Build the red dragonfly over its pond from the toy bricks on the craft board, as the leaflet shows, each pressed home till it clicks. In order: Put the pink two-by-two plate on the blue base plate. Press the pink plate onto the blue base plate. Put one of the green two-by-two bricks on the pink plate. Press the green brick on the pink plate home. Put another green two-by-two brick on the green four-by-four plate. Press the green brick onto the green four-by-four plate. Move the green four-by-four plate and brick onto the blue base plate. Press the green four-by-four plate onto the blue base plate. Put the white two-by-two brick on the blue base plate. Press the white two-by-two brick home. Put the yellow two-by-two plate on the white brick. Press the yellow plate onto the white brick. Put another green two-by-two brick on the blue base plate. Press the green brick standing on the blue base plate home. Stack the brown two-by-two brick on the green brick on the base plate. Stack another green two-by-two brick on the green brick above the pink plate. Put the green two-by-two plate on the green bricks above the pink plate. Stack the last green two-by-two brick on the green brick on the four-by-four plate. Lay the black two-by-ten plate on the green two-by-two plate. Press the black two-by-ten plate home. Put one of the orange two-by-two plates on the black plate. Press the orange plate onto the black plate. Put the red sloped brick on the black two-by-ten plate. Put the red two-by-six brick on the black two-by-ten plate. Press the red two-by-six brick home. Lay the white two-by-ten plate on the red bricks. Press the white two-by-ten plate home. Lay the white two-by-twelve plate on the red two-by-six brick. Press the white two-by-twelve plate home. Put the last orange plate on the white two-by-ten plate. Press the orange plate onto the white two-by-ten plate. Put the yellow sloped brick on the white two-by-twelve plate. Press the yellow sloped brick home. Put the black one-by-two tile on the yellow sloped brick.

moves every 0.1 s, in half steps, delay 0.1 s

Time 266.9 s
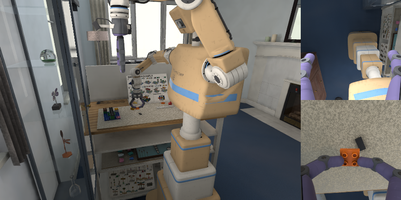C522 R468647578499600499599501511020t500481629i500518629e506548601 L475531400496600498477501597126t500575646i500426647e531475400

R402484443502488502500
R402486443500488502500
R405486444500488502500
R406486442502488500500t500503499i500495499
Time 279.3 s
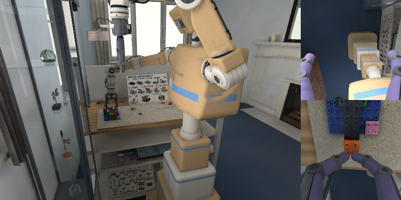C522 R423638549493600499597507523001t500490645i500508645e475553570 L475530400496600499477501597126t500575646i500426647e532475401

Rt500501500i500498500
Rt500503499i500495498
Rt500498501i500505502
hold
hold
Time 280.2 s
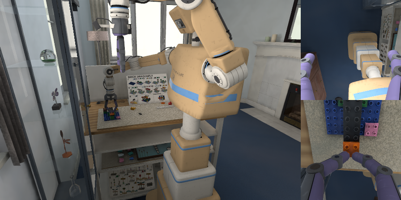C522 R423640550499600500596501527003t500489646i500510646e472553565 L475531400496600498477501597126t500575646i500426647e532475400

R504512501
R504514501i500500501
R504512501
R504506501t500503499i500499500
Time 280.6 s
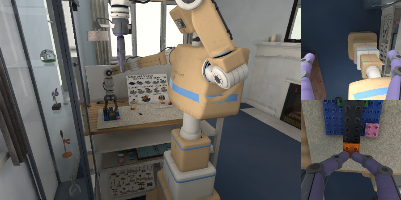C522 R423642549499600499596501527003t500489646i500509645e471554563 L475530400496600499477500597126t500575646i500426647e532475401

R504496501t500506497i500495498
R504484501t500507497i500494498
R504478501
R506478499t500497501i500504502
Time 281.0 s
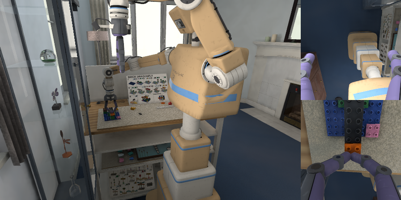C522 R423641550499600500596501527000t500493644i500506644e472554563 L475531401496600498477501597126t500575646i500426647e531475401

hold
hold
Rt500499501
hold
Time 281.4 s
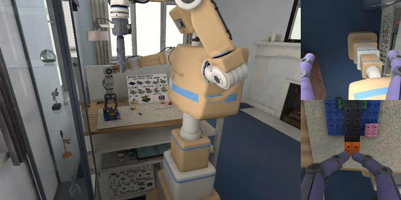C522 R423639550499600500596501527003t500490645i500509646e472553564 L475530400496600499477500597126t500575646i500426647e532475400

R506494501t500493500i500507500
R520488510500506500500t500481500i500519500
R537482523500516500500t500481500i500519500
R559490539500526500500
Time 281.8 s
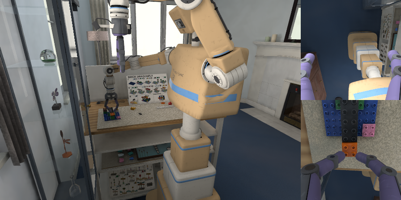C522 R425638551499600500597501524026t500477646i500520646e473553567 L475531400496600499477500597126t500575646i500426647e532475401

R574500552500534500500e551500577
R582506559500538500500t500499500e557496576
R586506562500540498500
R586506560498540498500
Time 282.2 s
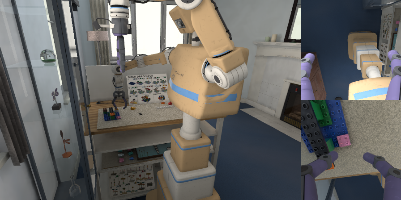C522 R440638563498600501600502500044t500469646i500530646e483552583 L475530401496600499477501597126t500575646i500426647e532475400

R588504561498540498500
R589504563500540498500
R585506564500540500500
R582506561500540500500
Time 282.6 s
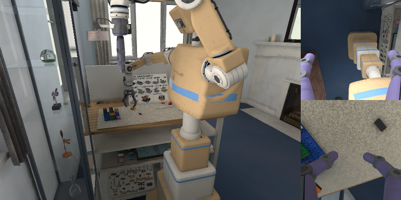C522 R457640576499600501596501471044t500469646i500530646e499549597 L475530400496600499477500597126t500575646i500426647e532475400

R584506562500540500500
R584506562498540498500
R586506562498540500500
R586506562500540500500
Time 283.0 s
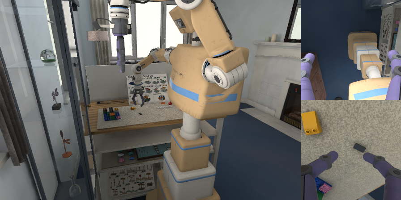C522 R475642590499600501583501445044t500469646i500530646e513542604 L475531400496600499477500597126t500575646i500426647e531475400

R586506562500540500500
R584504560500538500500e551466510
R584504562500540500500
R582506561498540500500
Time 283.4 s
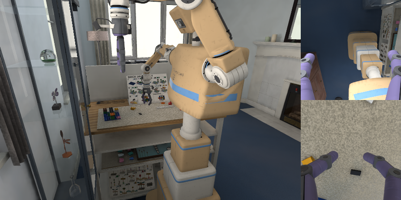C522 R493644603500600501564501423044t500469646i500530646e525533607 L475531400496600499477500597126t500575646i500426647e531475400

R582506562500540500500
R584506562500540500500
R586506560500540502500
R584504558500538502500
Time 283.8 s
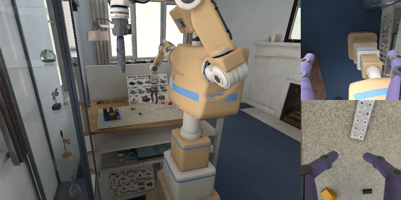C522 R510646616500600501539501408044t500469646i500530646e533527608 L475531400496600499477500597126t500575646i500426647e531475400

R584504560500540500500e527502501
R579504555500536500500e523508501
R571504548500532500500
R557502539502526500500
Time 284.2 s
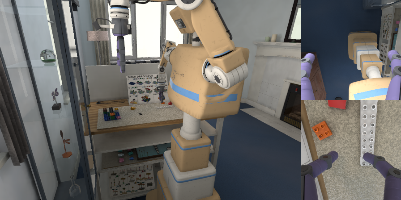C522 R527648628500600501513501401044t500469646i500530646e538527608 L475531400496600499477501597126t500575646i500426647e531476400

R543502528502520500500
R524498515
R509496504
hold
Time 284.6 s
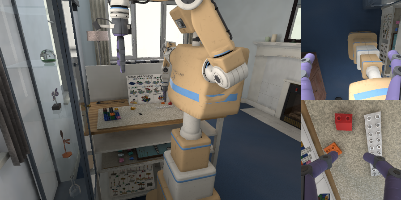C522 R534648633500600501502501400044t500469646i500530646e540528608 L475531400496600499477500597126t500575646i500426647e531476400

hold
hold
hold
R502498498
R500498498
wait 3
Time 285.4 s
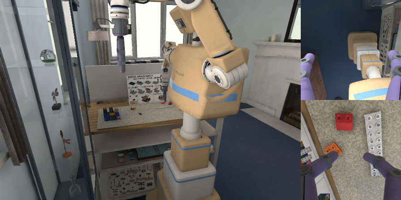C522 R534649633500600501502501400044t500469646i500530646e539528608 L475531400496600499477500597126t500575646i500426647e531476400

B496500500
B484500500
B470500500
B464500500
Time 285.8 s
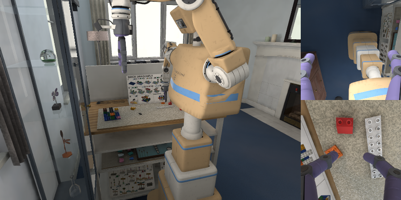C522 R537648634501600501502501400044t500469646i500530646e542528609 L478531401497600499477501597126t500575646i500426647e534475401

B467500500
B481500500
R491498496500500500500
hold
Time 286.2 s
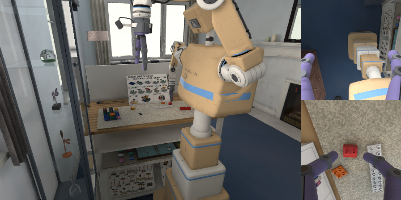C522 R550649637500600501502501400044t500469646i500530646e554528611 L492530404495600498477501597126t500575646i500426647e546476404

hold
hold
hold
hold
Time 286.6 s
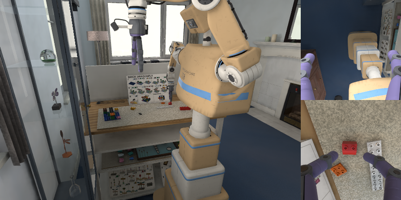C522 R549649637500600501502501400044t500469646i500530646e554528611 L489531404496600499477501597126t500575646i500426647e546476404

hold
hold
hold
hold
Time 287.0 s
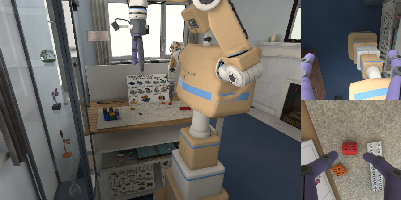C522 R548649637500600501502501400044t500469646i500530646e554528611 L489531404496600499477501597126t500575646i500426647e546476404

R502516502
R501534504500498500500
R497536505e460540502
R499528504e440536498
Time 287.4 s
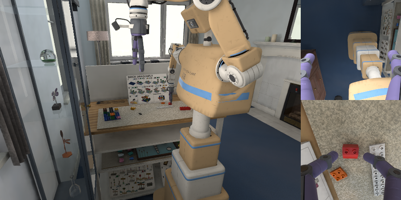C522 R548653637500600501503501400044t500469646i500530646e552532612 L490531404496600499477500597126t500575646i500426647e546475404

R504516499e450526496
R505506495
hold
Rt500506500i500495500
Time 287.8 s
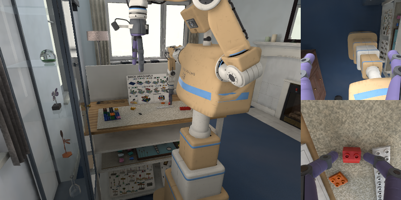C522 R548657638500600501503501400044t500469646i500530646e543537612 L489531404496600499477500597126t500575646i500426647e546475403

Rt500512500i500489500
Rt500512500i500489500
Rt500511500i500489500
Rt500504498i500494498
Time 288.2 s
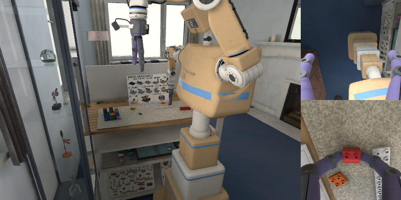C522 R548657638500600501503501400028t500479647i500523647e543537612 L490531404496600499477500597126t500575646i500426647e546475404

Rt500513494i500480492
Rt500522489i500468484
Rt500524488i500465482
R502494498t500525488i500465482
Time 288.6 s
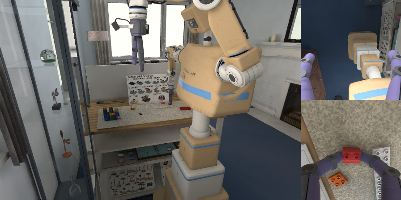C522 R548657638500600501503501400025t500480646i500522646e543537612 L490531404496600499477501597126t500575646i500426647e546475404

R499480494500498502500t500524489
R490464490500494502500i500464482e514466499
R469464478500484500500e510462498
R448470464500474500500
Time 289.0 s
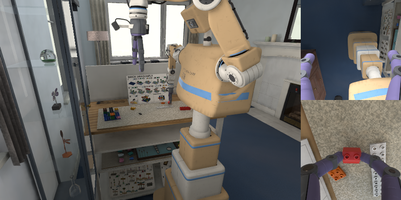C522 R547653636500600502506502400025t500480645i500522646e546533612 L490531404496600498477501597126t500575646i500426647e546475404

R431478453500466500500
R426484448500462500500
R423486445500460500500
R425486446500462500500
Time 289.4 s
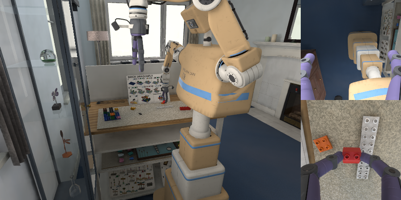C522 R532649627499600502530502405025t500480645i500522646e546527611 L490531404496600499477501597126t500575646i500426647e546476404

R423486445500462500500
R423486445500462500500
R423484445500462500500
R423484446500462500500
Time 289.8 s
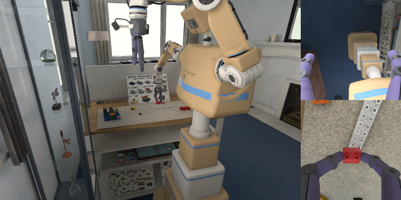C522 R515647616499600502555502417025t500480645i500522646e542528611 L490531404496600498477501597126t500575646i500426647e546476404

R425486446500462500500
R423488446500462500500
R424488448500462500500
R424486448500462500500
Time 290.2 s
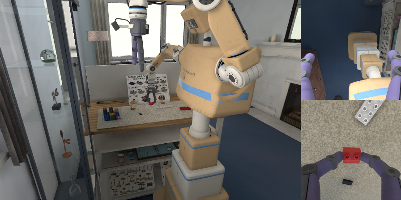C522 R498644605499600501576502435025t500480645i500522646e536534610 L490531404496600498477501597126t500575646i500426647e546476404

R425486446500462500500
R423486446500462500500
R425486446500462500500
R423486446502462500500e431538465
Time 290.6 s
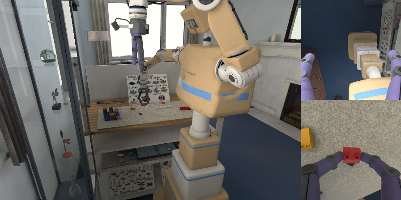C522 R481642594498600500591501459025t500480645i500522646e527543608 L490531404496600498477501597126t500575646i500426647e546476404

R423486446502462500500
R422482447502462500500
R425486444500462500500
R427486446500462502500
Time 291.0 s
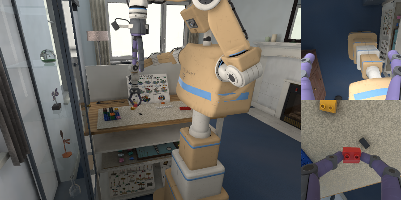C522 R464639582499600500599501485025t500480645i500522646e513550600 L489531404496600499477500597126t500575646i500426647e546475404

R425486444500462502500e423498436
R425484446502462502500e424484430
R429482452502466502500e432484426
R440486455500468502500
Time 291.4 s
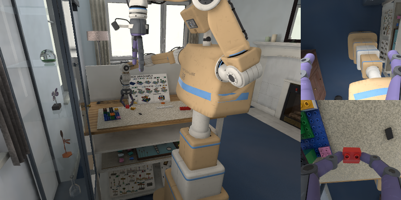C522 R448637571499600500599501513025t500480645i500522646e499551587 L489530404496600498477501597126t500575646i500426647e546475404

R452490465500474502500
R466492474502482502500
R483492485502490502500
hold
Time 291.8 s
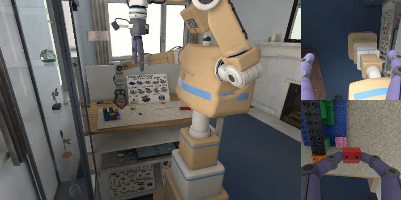C522 R438636564499600500596501529025t500480645i500522646e489549575 L489530404496600498477501597126t500575646i500426647e546475404

hold
hold
R504498497
hold
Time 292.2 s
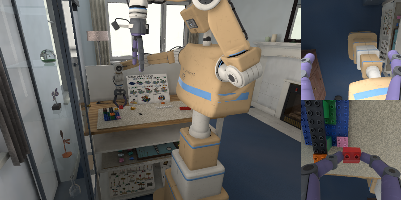C522 R438636564498600500595501530025t500480645i500522646e489549574 L490530404496600498477501597126t500575646i500426647e546475404

R504496497 B506500500
B515500500
B524500500
B530500500
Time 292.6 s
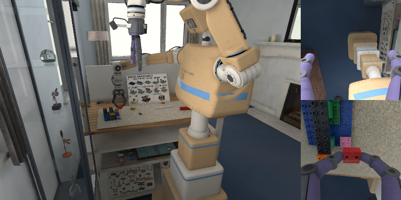C522 R435635563498600500596502530025t500480645i500522646e486549573 L486530403496600498477500597126t500575646i500426647e543475403

B531500500
B528500500
B522500500
B513500500
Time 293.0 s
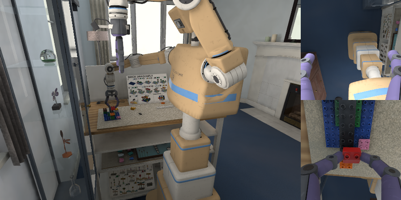C522 R422636560499600500595501530025t500480645i500522646e474549570 L473531400496600499477501597126t500575646i500426647e531475400

hold
hold
hold
hold
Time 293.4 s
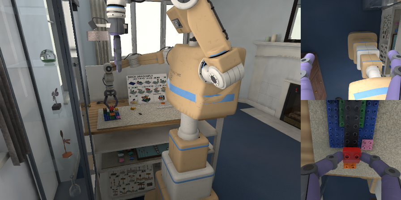C522 R421635560498600500595502530025t500480645i500522646e471549570 L473530400496600498477501597126t500575646i500426647e529475399

hold
hold
hold
hold
